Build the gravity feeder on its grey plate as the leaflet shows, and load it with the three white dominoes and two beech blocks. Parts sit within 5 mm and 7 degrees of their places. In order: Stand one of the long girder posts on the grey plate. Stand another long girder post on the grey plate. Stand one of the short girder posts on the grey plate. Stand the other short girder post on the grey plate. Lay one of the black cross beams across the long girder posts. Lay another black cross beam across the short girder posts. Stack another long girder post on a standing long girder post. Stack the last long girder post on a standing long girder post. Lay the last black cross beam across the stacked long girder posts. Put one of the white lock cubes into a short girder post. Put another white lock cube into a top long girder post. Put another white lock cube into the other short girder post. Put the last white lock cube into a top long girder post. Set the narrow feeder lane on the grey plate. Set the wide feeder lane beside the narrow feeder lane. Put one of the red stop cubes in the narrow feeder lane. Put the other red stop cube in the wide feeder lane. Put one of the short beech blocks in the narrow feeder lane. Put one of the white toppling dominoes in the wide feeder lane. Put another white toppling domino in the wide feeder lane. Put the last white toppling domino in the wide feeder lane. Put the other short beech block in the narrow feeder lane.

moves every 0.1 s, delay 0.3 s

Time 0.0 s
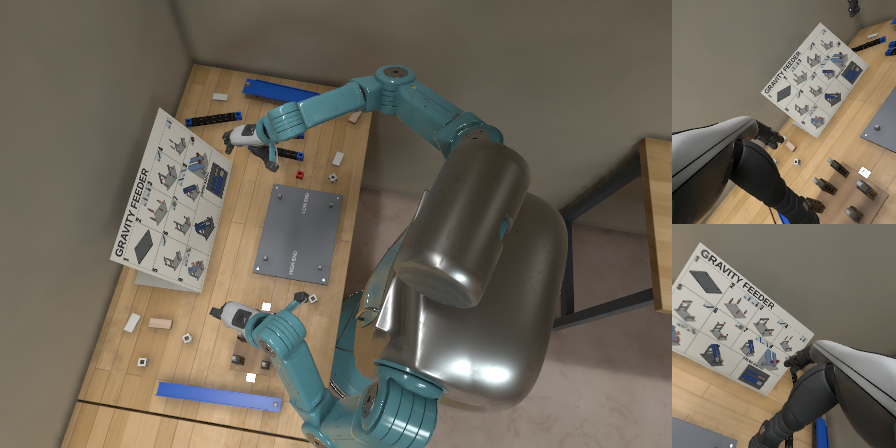C569 R455754393500600500407500537096t515488623i521606624m504606625e541719419 L460756291500600500593500463096t515512623i521394624m504394625e506760239

hold
B500495500
B500483500
B501468500
B501455500
B501447500
B501445501
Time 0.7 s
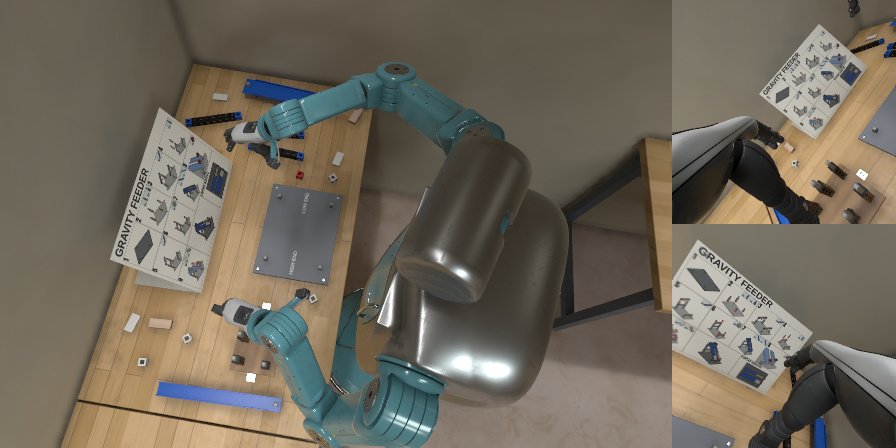C569 R457754396500600501407500537096t515488623i521606624m504606625e542719422 L462756294500600500593500463096t515512623i521394624m504394625e507760242

B501449501
B501459500
B501473500
B500488500
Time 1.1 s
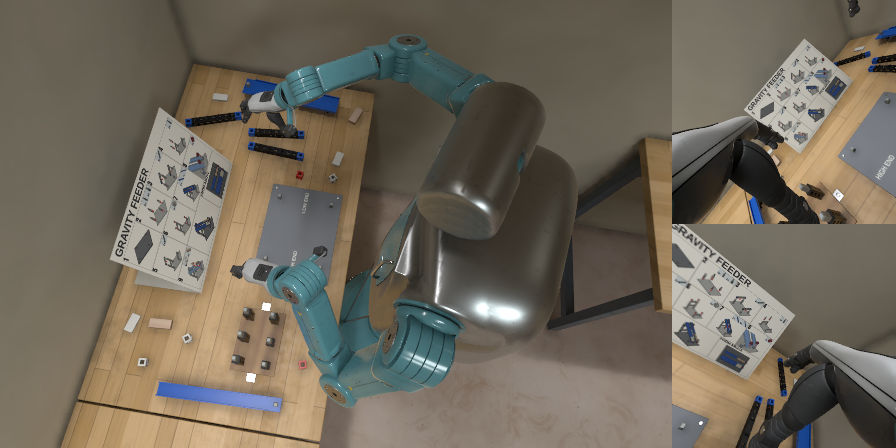C569 R465754418500600500407500537096t515488623i521606624m504606625e550719443 L470755317500600500593500463096t515512623i521394624m504394625e515760262

hold
hold
hold
hold
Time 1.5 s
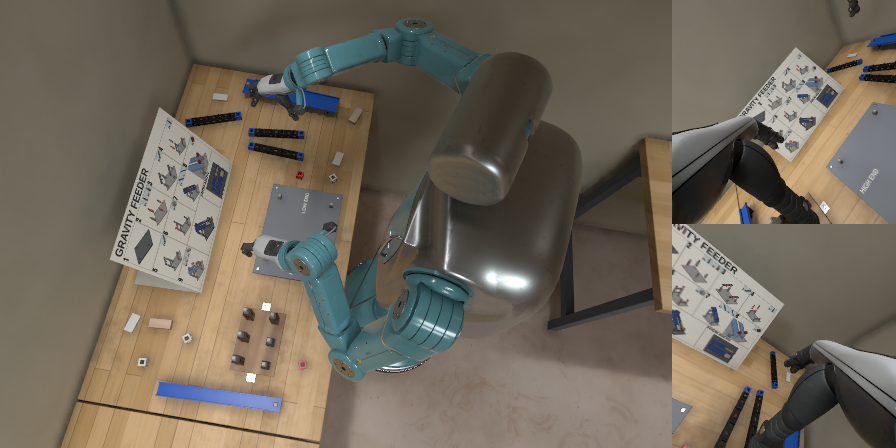C569 R469754428500600500407500537096t515488623i521606624m504606625e554719455 L474756327500600500593500463096t515512623i521394624m504394625e520760275

hold
hold
hold
hold
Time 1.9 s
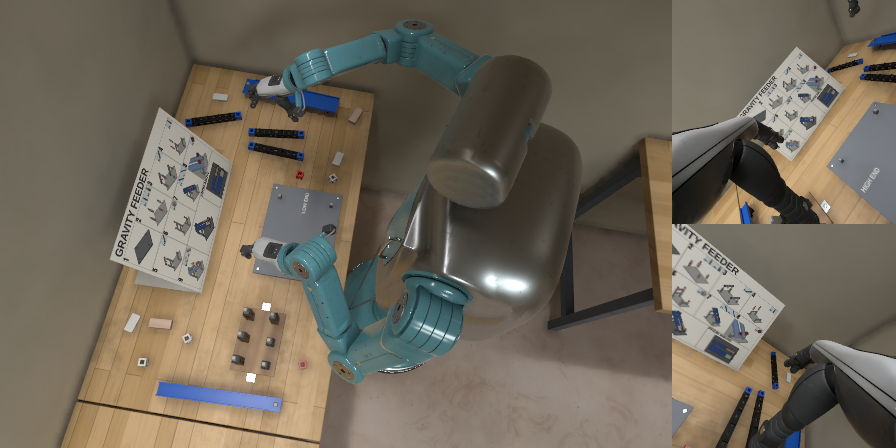C569 R468754427500600500407500537096t515488623i521606624m504606625e554719454 L473756326500600500593500463096t515512623i521394624m504394625e520760274

L497504493500499500500t500498501i500502501m500502500
L493509485500497500500t500495501i500503501
L487515475500496500500t500499500i500502500m500502500
L482520469500495500500t500495501i500506501m500507500
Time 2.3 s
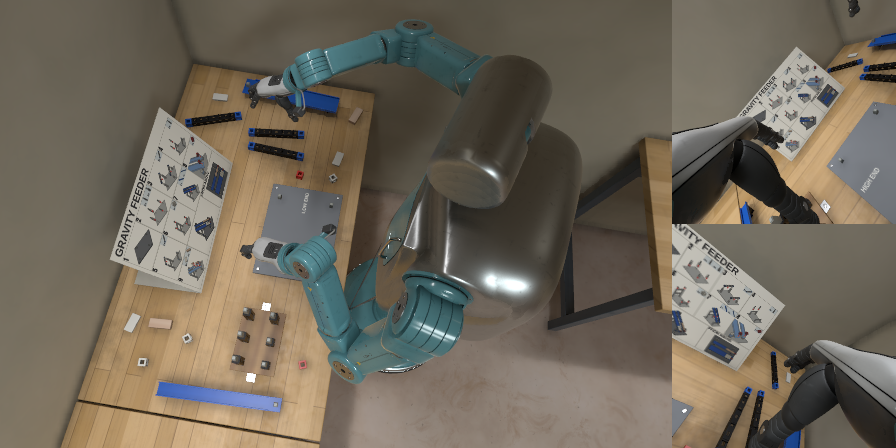C569 R468754428500600500407500537096t515488623i521606624m504606625e554719454 L473756326500600500593500463096t515512623i521394624m504394625e520760274

L480521467500494500500t500493500i500506500m500511500
L480521467500493500500t500490500i500508500m500511500
L481521467500494501500t500491500i500508500m500501500
L481521468500494501500t500490501i500507501m500503500
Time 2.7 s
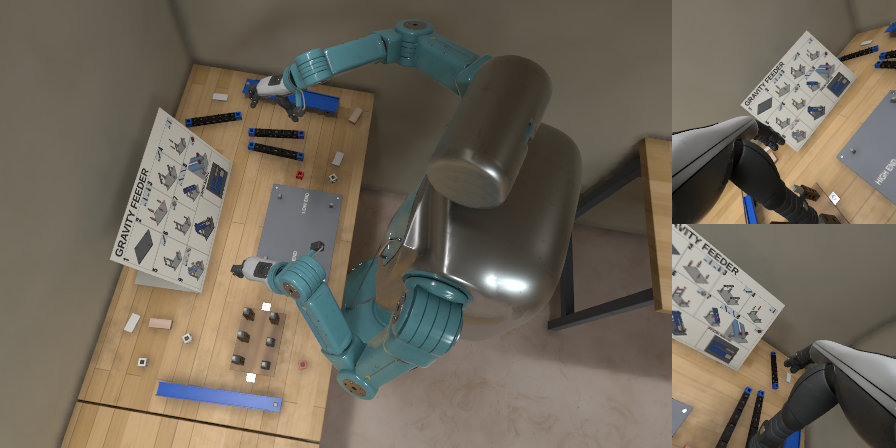C569 R468754427500600500407500537096t515488623i521606624m504606625e554719455 L467763315500600500595500469092t515507624i521400625m504400625e524760266

L482522468500494500500t500497500i500502500
L483523468499494500500t500494500i500505500m500509500
L485527472499495501500t500492500i500509500m500512500
L488531478500497501500t500490500i500511500m500512500
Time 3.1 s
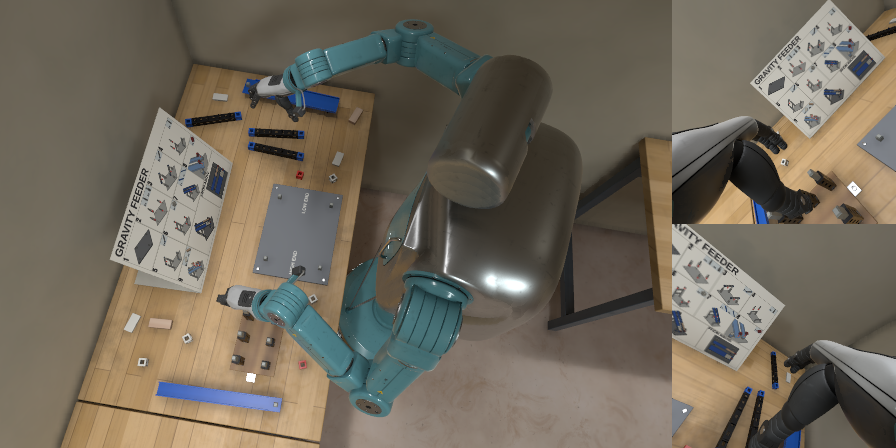C569 R468754427500600500407500537096t515488623i521606624m504606625e554719455 L458771302500600500598500478072t516495625i521410626m504407625e530759257

L493529486t500497500i500501500m500501500
L496523493500499500500t500486498i500508499m500504499
L498513498t500499500i500504500m500503500
L499505500t500494499i500506499
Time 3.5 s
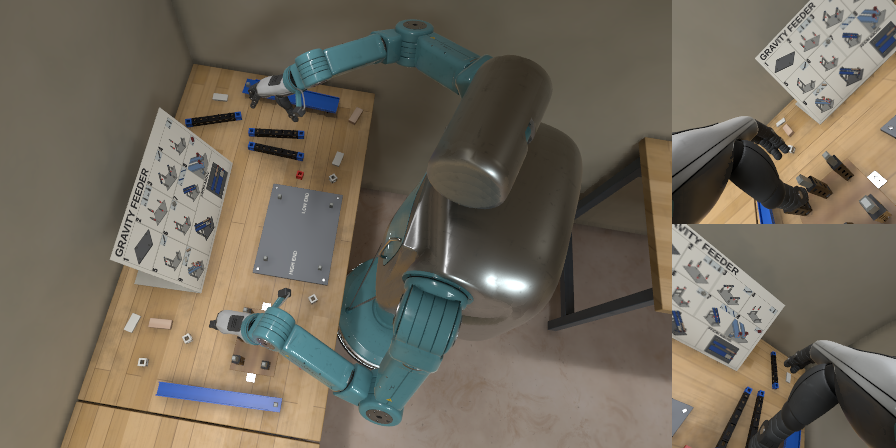C569 R468754427500600500407500537096t515488623i521606624m504606625e554719455 L452783291500600500599500483052t516486625i521419626m504419625e535758253

Lt500504500i500499500
Li500499500m500501500
hold
L500502500t500501500m500501500
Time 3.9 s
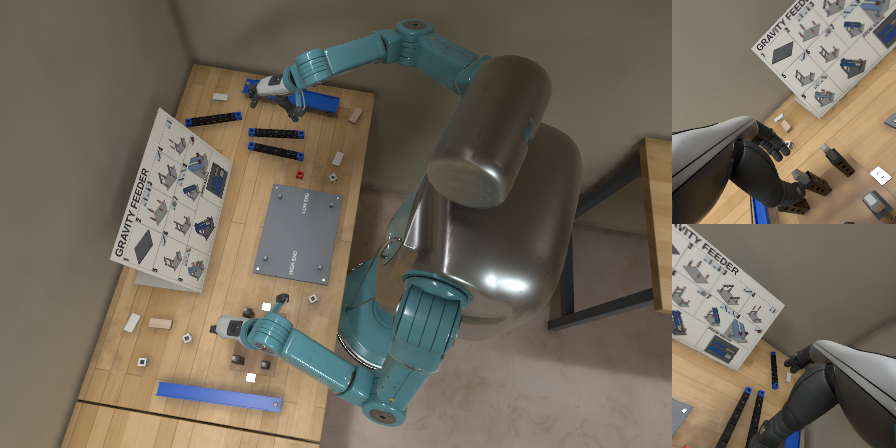C569 R468754428500600500407500537096t515488623i521606624m504606625e554719454 L451788290500600500599500484042t516480624i521424625m504422625e536758253

L499508500
L499516500500500501500t500498500i500502500
L500524499t500493500i500504500m500502500
L500529499t500500501i500501500m500501500
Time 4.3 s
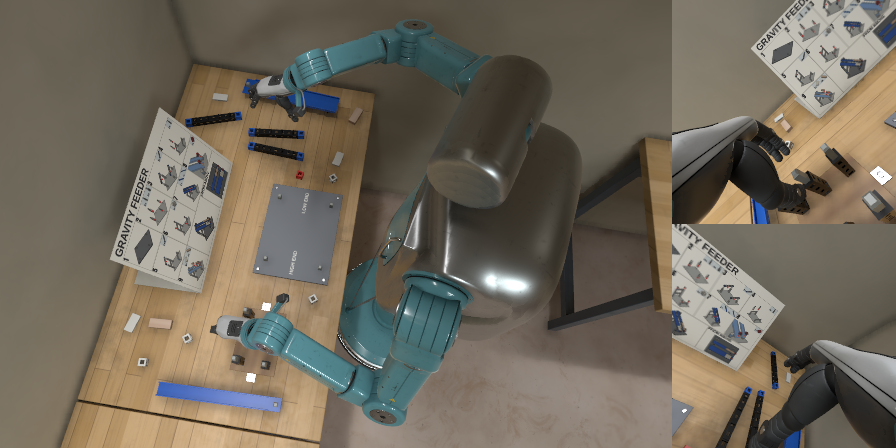C569 R468754427500600500407500537096t515488623i521606624m504606625e554719454 L451789290500600500599500484046t515483624i521423625m504423625e537758253

L500530500i500499500
L500526500t500503500
L500520500
L500513500
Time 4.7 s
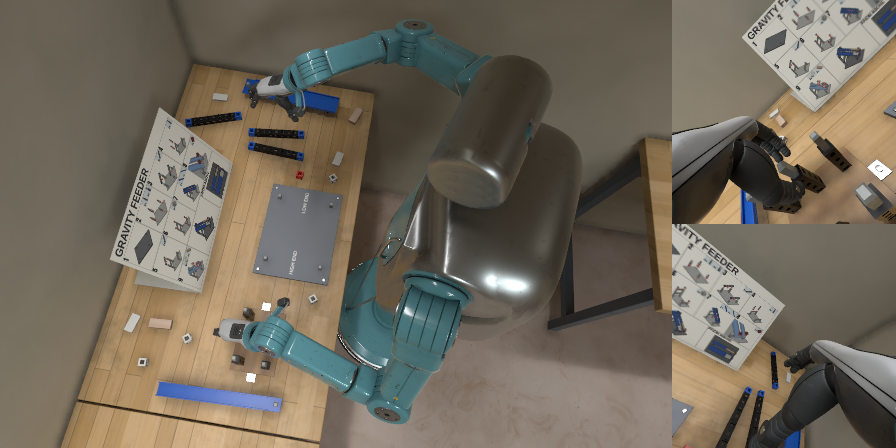C569 R468754427500600500407500537096t515488623i521606624m504606625e554719455 L451799290499600500599501484041t515481624i521425625m504424625e539759254

hold
hold
hold
Lt500495500i500505500m500505500
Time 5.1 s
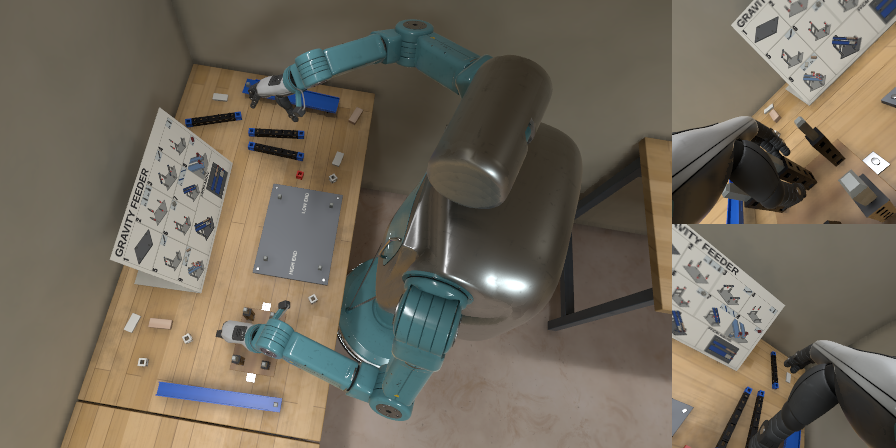C569 R468754427500600500407500537096t515488623i521606624m504606625e554719455 L451806290499600500599501484044t515483624i521424625m504424625e541759255

hold
Lt500495500i500505500m500505500
Lt500496500i500505500m500505500
Lt500496500i500505500m500505500
Lt500496500i500505500m500505500
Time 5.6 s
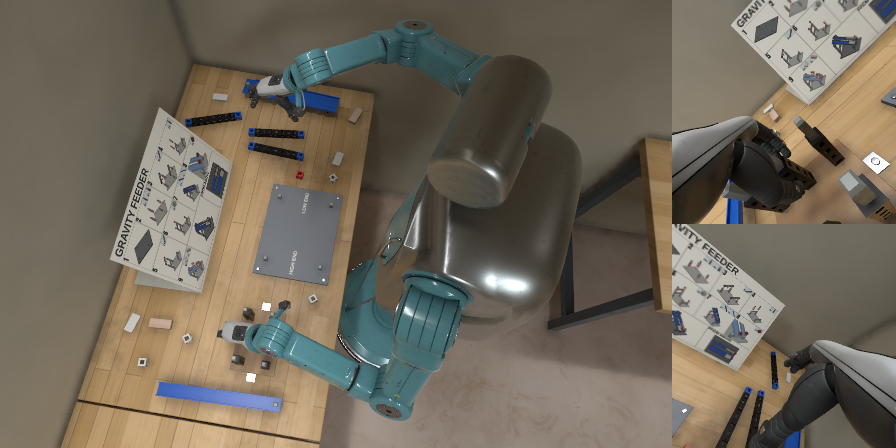C569 R468754427500600500407500537096t515488623i521606624m504606625e554719454 L451806290499600500599501484035t515479624i521428625m504429625e541759255

Lt500496500i500505500m500505500
Lt500496500i500505500m500505500
Lt499496500i500505500m500505500
Lt499496500i500505500m500505500
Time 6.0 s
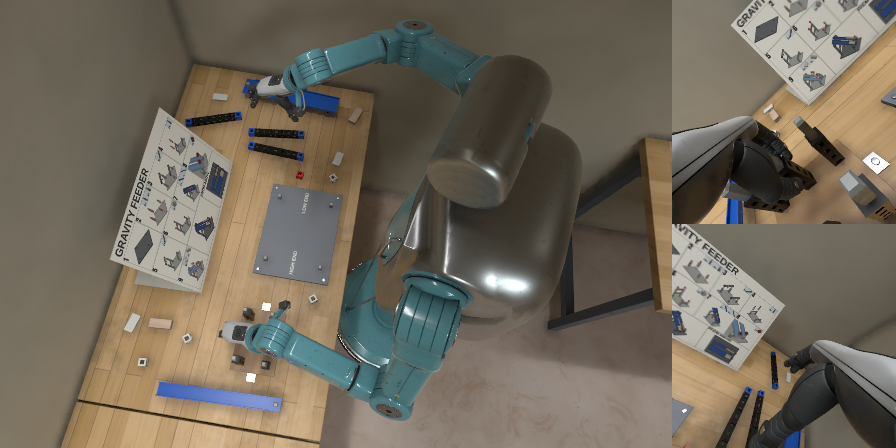C569 R468754427500600500407500537096t515488623i521606624m504606625e554719454 L451806290499600500599501484025t516474624i521434625m504435625e541759255

Lt499500500i500505500m500501500
Lt501488496i500507497m500503498
Lt503475491i499514494m500507496
Lt504466486i499519491m500511495
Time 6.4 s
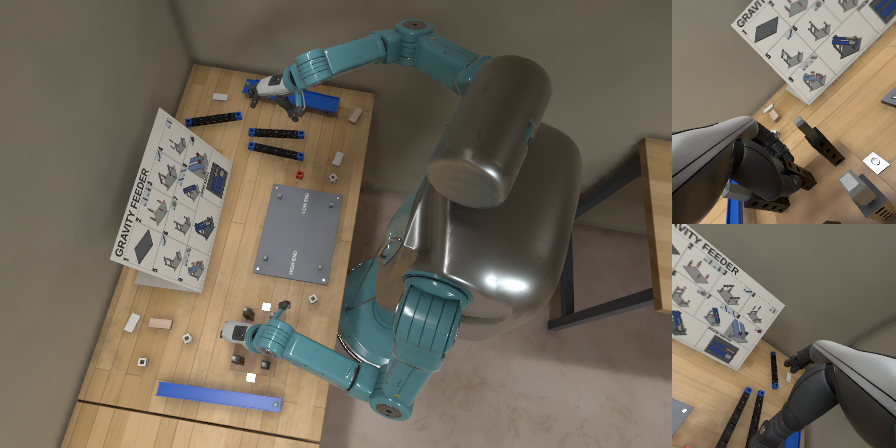C569 R468754427500600500407500537096t515488623i521606624m504606625e554719454 L451806290499600500599501484018t515472625i521439626m504439626e541759255

hold
Li499521491
hold
Lm501512495
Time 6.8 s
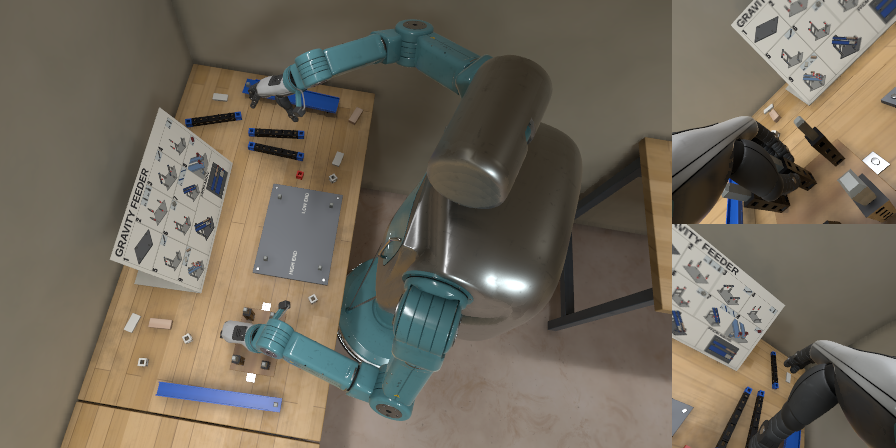C569 R468754427500600500407500537096t515488623i521606624m504606625e554719454 L451806290499600500599501484014t515469624i522440625m504440625e541759255

hold
hold
L500498501
L500496501
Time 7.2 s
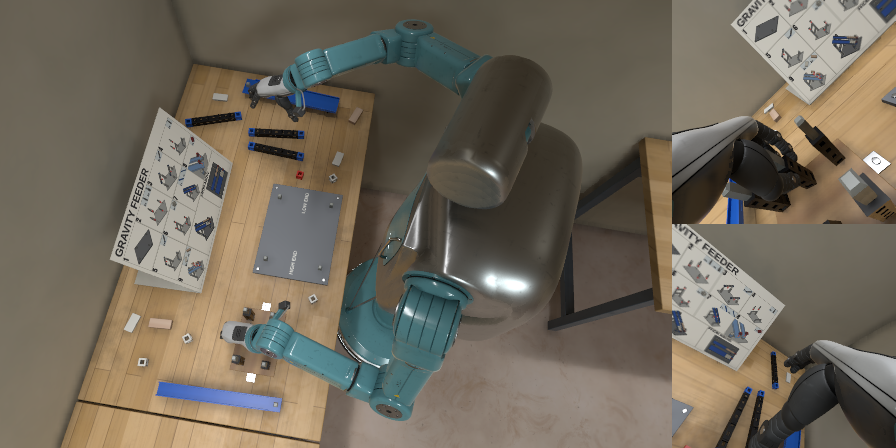C569 R468754427500600500407500537096t515488623i521606624m504606625e554719455 L451806290499600500599501485013t516469624i527442625m504440625e541759255

L499492501500501500500
L499489501t505468486
L499487501
L500489500t506470487i492521490
L499492499t507478491i492518491m500507496
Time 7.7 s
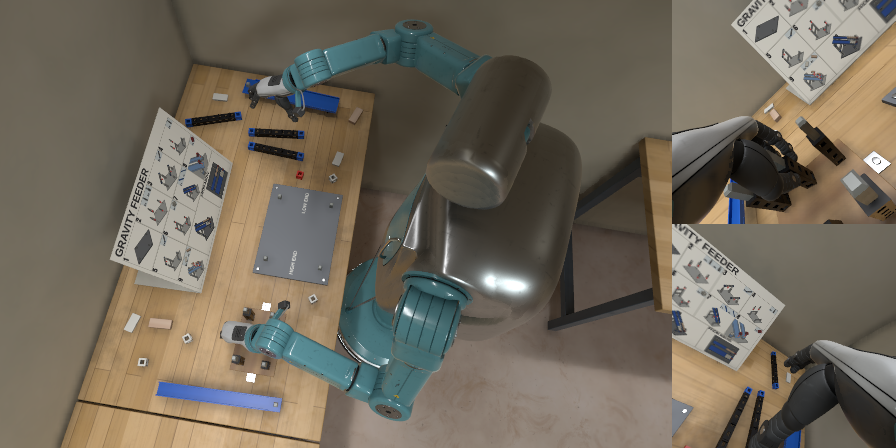C569 R468754427500600500407500537096t515488623i521606624m504606625e554719455 L451805290500600500599500484013t516469624i527442625m504440625e541759255

L499493499t508481493i491517492m500506497
L500490500t509481493
L500486500i496518492
L499478501t504480493m501503499
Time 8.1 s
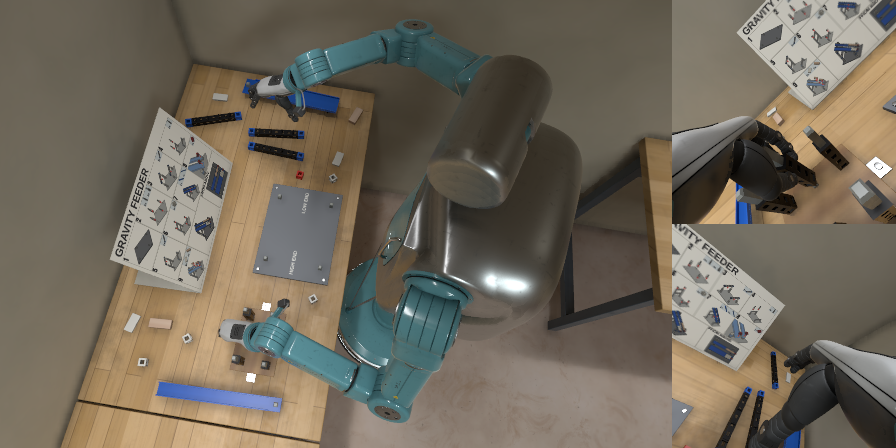C569 R468754427500600500407500537096t515488623i521606624m504606625e554719455 L451801290499600500599501484010t513466623i526441625m504442624e540759254

L499471501
L500469501t500480493i500519493m501500500
L500469501
L500468500
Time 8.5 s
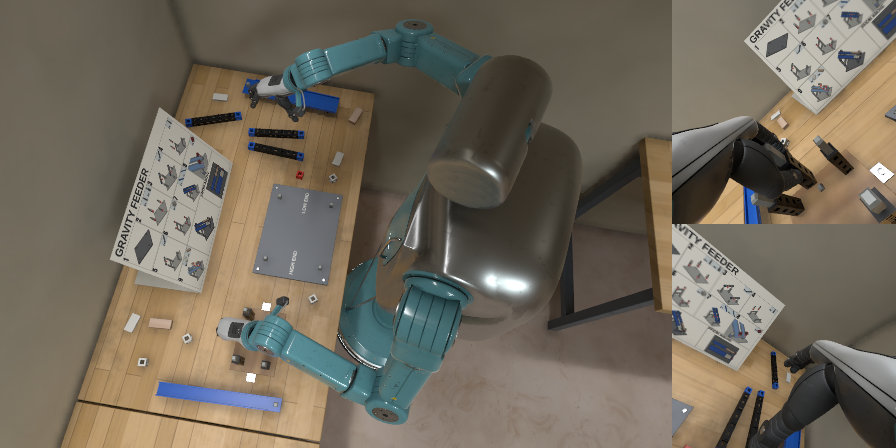C569 R468754427500600500407500537096t515488623i521606624m504606625e554719454 L450793291499600500599501484010t520467623i520438625m504446623e538758253

L500469500t499481493i498520492
L500475500
L500483500
L500491500
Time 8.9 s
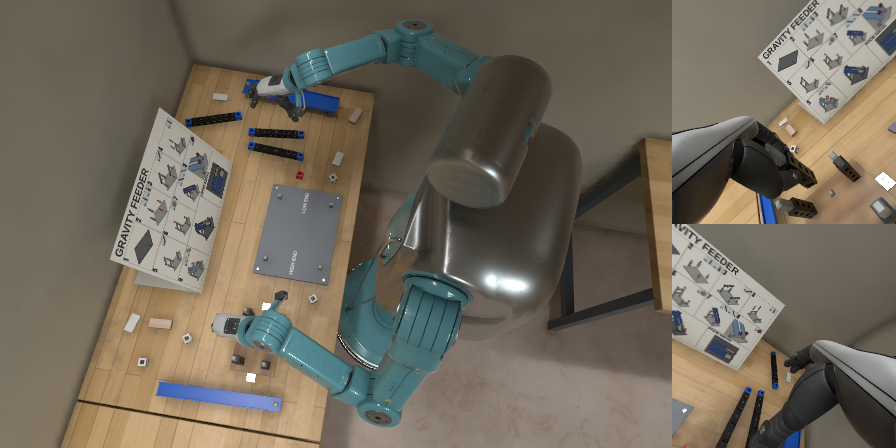C569 R468754427500600500407500537096t515488623i521606624m504606625e554719454 L450780291499600500599501484011t519467624i522438626m504444624e534757252

hold
hold
hold
R502501501500497500500t500501500i500499500m500499500 L501501508500499500500t498481493
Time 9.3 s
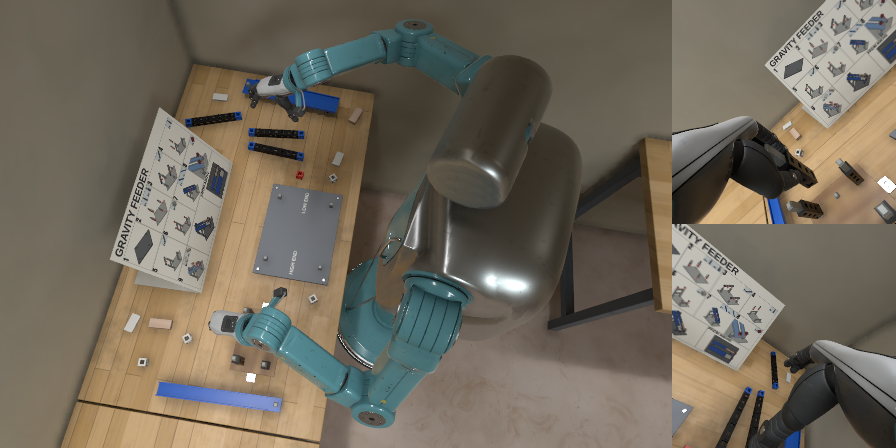C569 R468754427500600500407500537096t515488623i521606624m504606625e554719454 L451774291499600500599501484010t519467623i520438626m504445624e530757252

R503502502500493500500t500502501i500498501m500497500 L503501517501498501500
R505504505500489500500t500508502i500495502m500496500 L507501528501497501500
R507505507500486500500t500503501i500497501m500498500 L509500535501496501500
R508506507500485500500m500498500 L509500538502495502500
R508506507500485500500t500501500m500497500 L508501538502495502500t499478491i500522490m500502499
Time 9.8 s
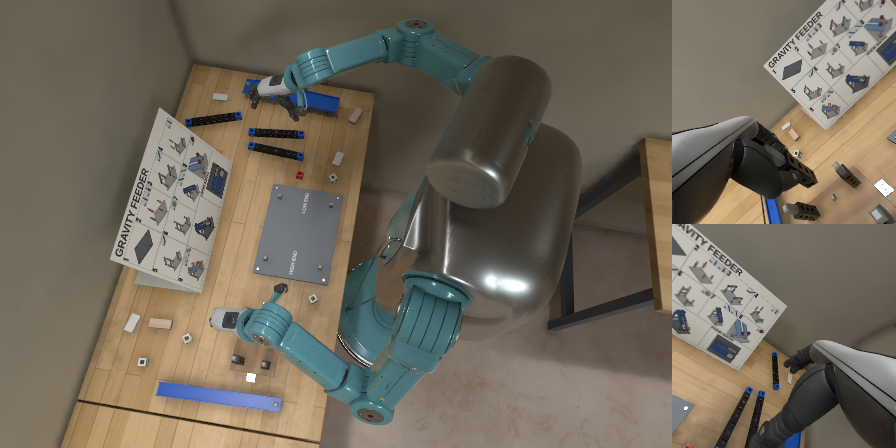C569 R469754428500600500405500533096t515489623i521604625m504605625e555719455 L451774294499600500599501485011t518467623i520438626m504444624e530758254

R508506507499485500500t500503501i500503499m500499500 L508501538502496501500t499475490i500524490m500503499
R508506507499485500500t500510502i500498501m500497501 L507503537501497501500t500472488i499526488m501505498
R508506507500484500500t500502500i500500499m500497500 L506509536501498501500t503473488i495526488e495502514
R508507507500484500500t500501499m500496500 L505516535t509472488i493526487m500508497e493500507
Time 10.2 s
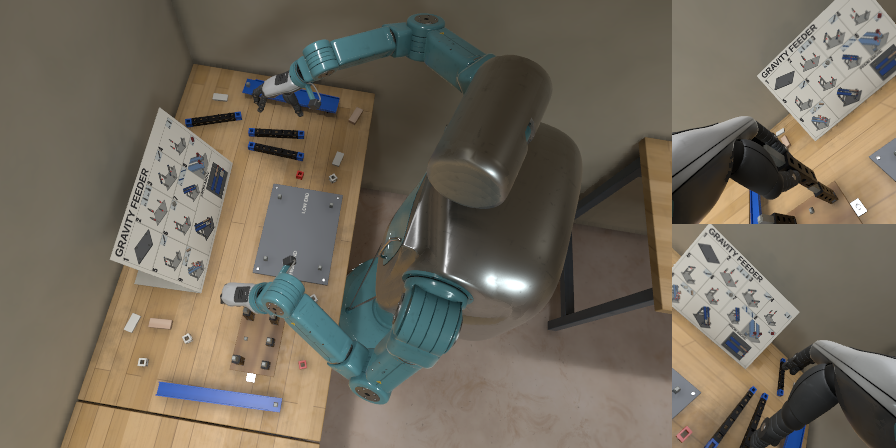C569 R472757430500600501401500512092t515493625i521599626m504602625e562718459 L455774309497600503600504492011t517466623i521438626m504444624e531761265

R508507507500485500500i500499499 L505520535e491499505
R508506507500485500500t500503500i500498500m500498500 L505520536e492499509
R509506507500485500500t500515501i500489501m500494500 L505520534t512472488e489498508
R509507507500485500500t500503500i500497500m500496500 L504522532e488498507
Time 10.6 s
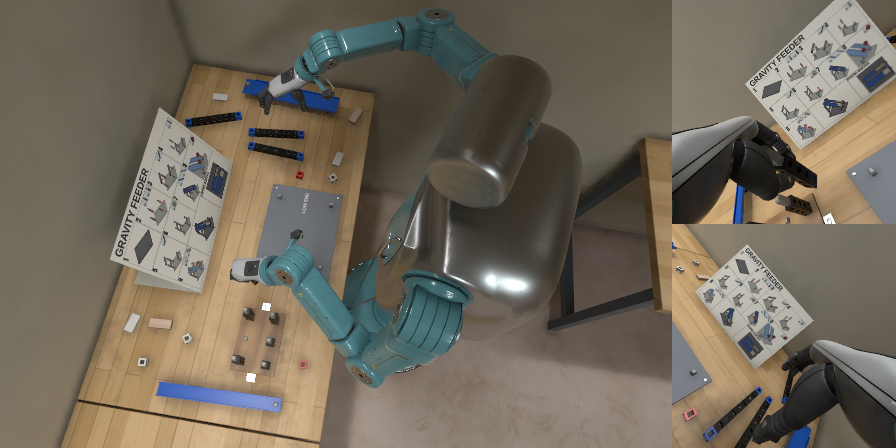C569 R476759433500600500401500489085t515498625i521598626m504598625e567716461 L458778324496600503600505495007t509464622i524441625m504444624e529762272

R508507506500485500500i500501500m500499500 L503529524t513471487i496527487
R508506506500484500500t500505500i500497500m500497500 L502534517e497500502
R508506507500484500500t500499499i500498499m500498500 L502531512
R508506506500484500500t500506500i500497500m500497500 L501522509t510470487i498527488m501504498
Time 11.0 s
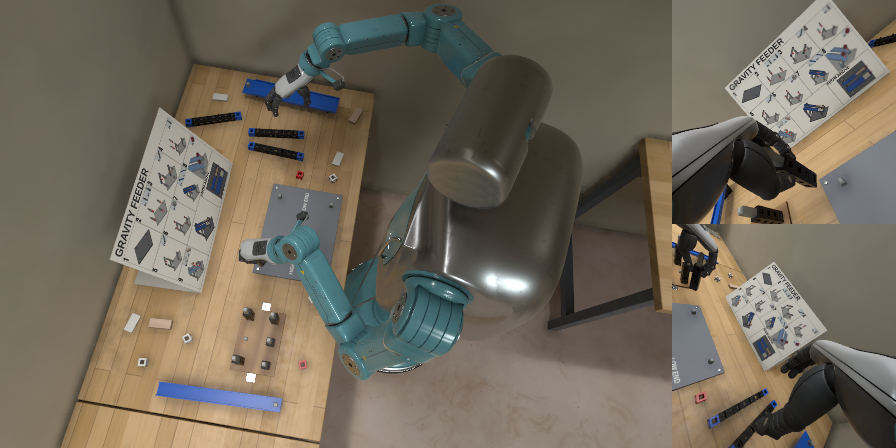C569 R479762436500600500405500468070t515507626i521591626m504593625e571715463 L461787339496600503600505495007t510465623i524441625m504445624e525762276

R507506506500485500500t500497499i500502499m500498500 L501512506
R507507506500485499500t500499500i500501500m500499500 Lt505476491i499526489m501499501
R508507506500485499500t500507500i500494500m500497500 Lt504480492i497525489m500498501
R508506506500484500500t500501500i500498500m500498500
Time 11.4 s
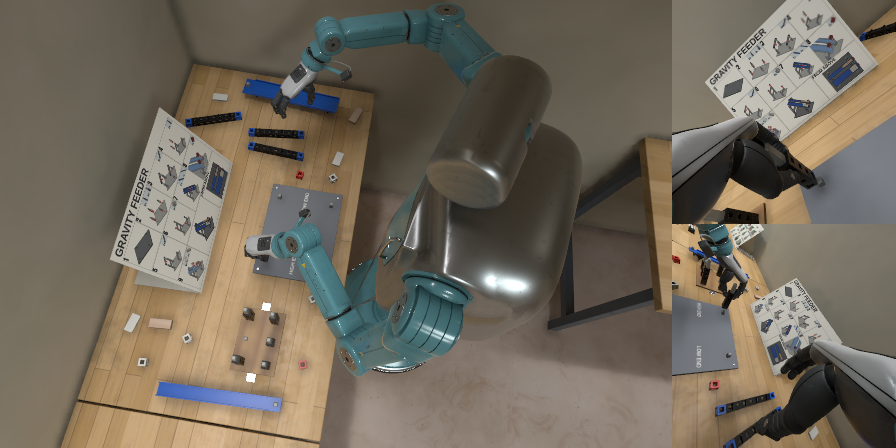C569 R483765438499600500415500447069t515506625i521590626m504591625e573715463 L462799344496600504600505495008t516466624i521438626m504448623e525762278

R507506507500484500500t500501500i500496500m500496500 Lm500497501
R507506506500485500500t500503500i500498500m500498500 Lt507480492m500503497
R506505505500488500500t500513499i500492500m500495499 Lt509480492i491524489m500504497
R504504504500491500500t500500499i500499500m500499500 Lt510479492i491524488
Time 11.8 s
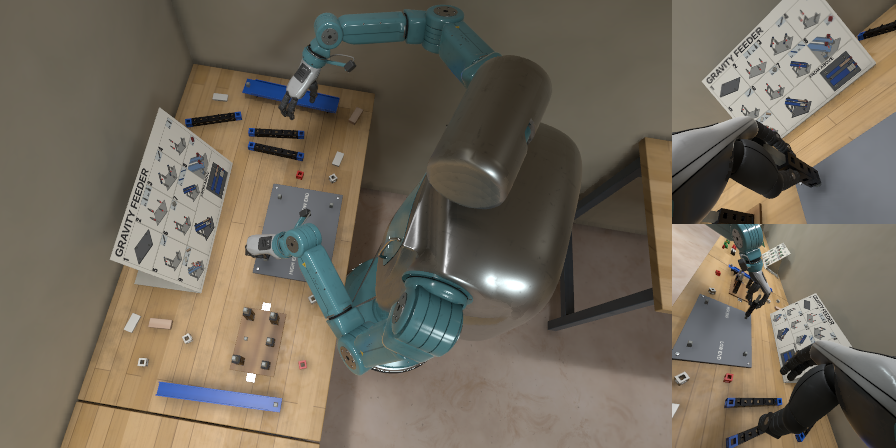C569 R486767441500600500429500430063t515510625i521587626m504588625e572716463 L462800345496600504600505495008t516465623i527439626m504446624e525762278

Rt500496500i500501500m500499500 Li493526488m500502500
R501500501i500502500 Lt507476491i498525489m500499501
Lt503475490m500496502
Lt501475490
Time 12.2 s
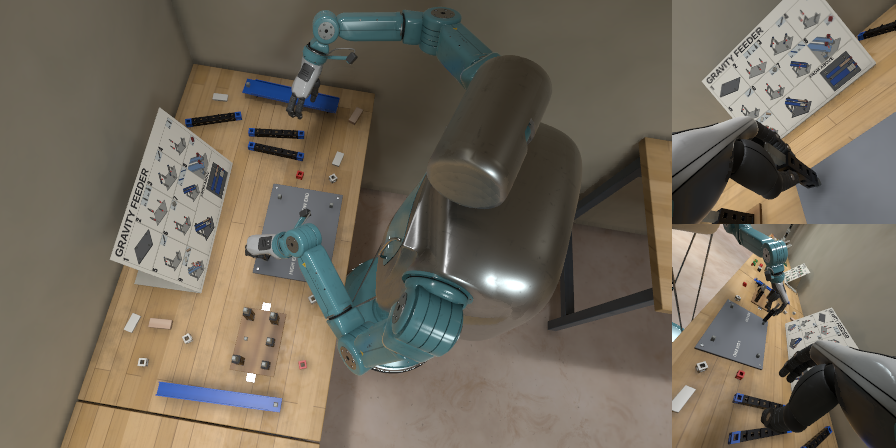C569 R489769443499600500443499418052t515516624i521582626m504584625e570717462 L462800345496600504600505495008t516466624i522439626m504449622e525762278

Lt503475490m500502499
L500501500497502501500
L499503501493506502500t506474489i495527487
L498504501493507501500
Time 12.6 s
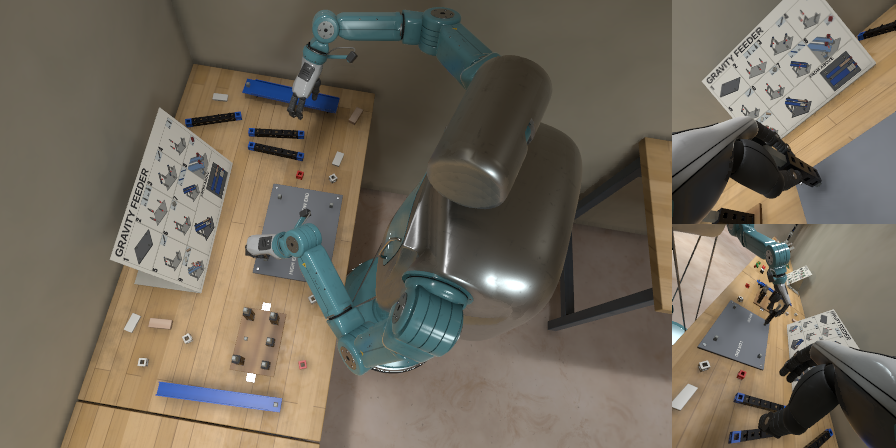C569 R489769443500600500444500417060t515509625i521584626m504584625e570717462 L462800345496600504600505495009t518467624i524439626m504447623e525762278

Lt506473489i496528487
L499500500499502500500t505472488
L500500500
hold
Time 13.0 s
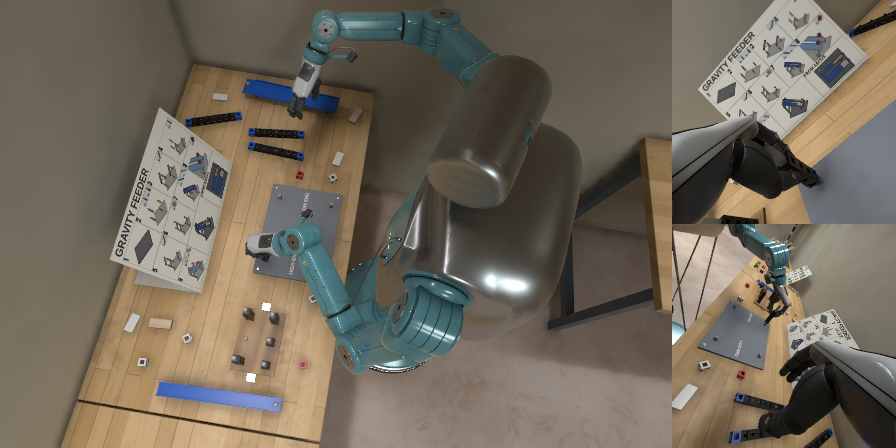C569 R489769443500600500444500417060t515509625i521584626m504584625e570717462 L462801345494600497599506488008t517467624i522439626m504450622e523762279

hold
hold
hold
hold
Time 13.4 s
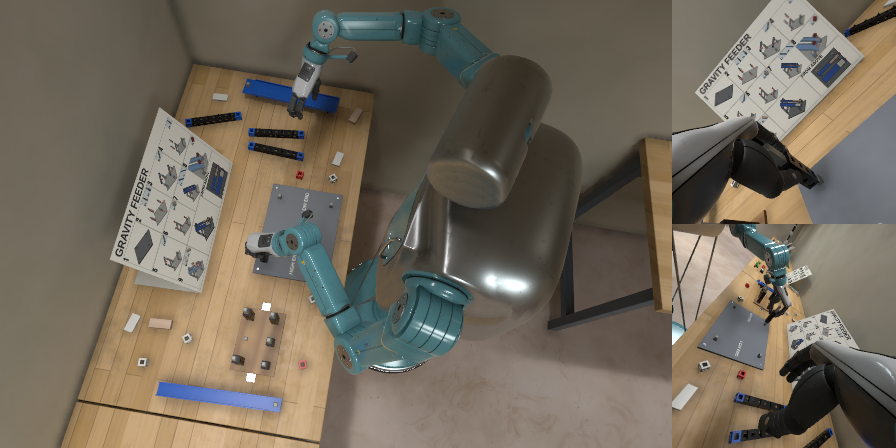C569 R489769443500600500444500417060t515509625i521584626m504584625e570717462 L461801345494600496599506486007t518467624i520438626m504451622e523761278

Lt502472488i500528487m500499500
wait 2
Lt502475490i500526488m500498501
Lt501480493i500524490m500497502
hold
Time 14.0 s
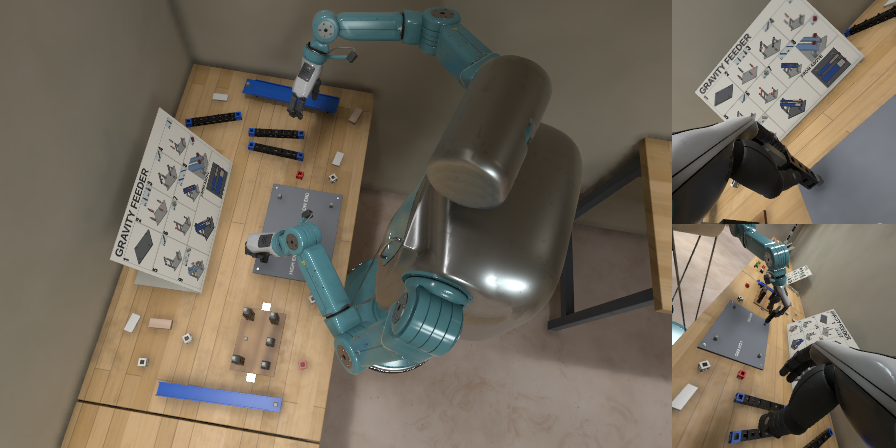C569 R489769443500600500444500417060t515509625i521584626m504584625e570717462 L461801345494600497599506487007t517466624i520438626m504450621e523762278

L500500500501499500500
L500500500504497500500
L500501501508495500500
hold
